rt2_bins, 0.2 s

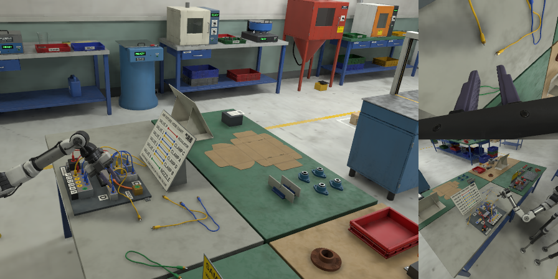R 787 194 177, 51 -33 -80, 85 1 53, 26. Base. Camera 650 -1139 1003, 35 83 -43, 93 -36 5

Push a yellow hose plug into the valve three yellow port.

0 133 120 123 105 143 124 193 128 128 128
